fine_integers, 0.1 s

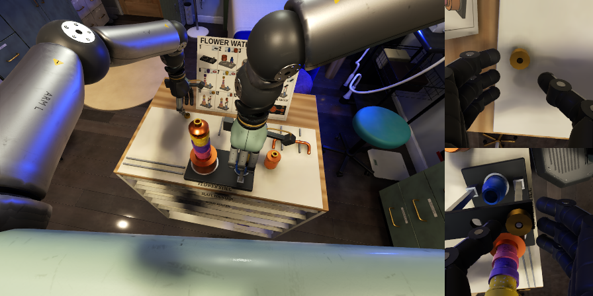R 376 -44 1081, 0 0 -100, -98 22 0, 37, tips 0 -28 145, 23 26 147, 0 27 147, -23 26 146. L 691 190 934, 0 0 -100, -100 8 0, 40, tips 0 30 145, 23 -28 147, 0 -28 146, -23 -28 147. Base. Head 3 58. Camera 125 4 1515, 53 2 -85, 5 -100 0
37581,-4377,108137,19590,-24542,-22,3695,0,-2770,14484,2303,2639,14694,0,2695,14683,-2303,2613,14641,69146,19039,93359,21298,-23047,27,3986,0,2969,14469,2303,-2771,14657,0,-2787,14638,-2303,-2795,14650,0,0,0,454,10064

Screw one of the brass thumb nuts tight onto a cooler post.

37403,-4430,108169,24989,-18999,-26,3753,0,-2787,14450,2303,2628,14696,0,2765,14690,-2303,2573,14613,69159,19026,93361,21303,-23050,22,4021,0,3049,14490,2303,-2838,14677,0,-2809,14652,-2303,-2817,14665,0,1,2,456,10061
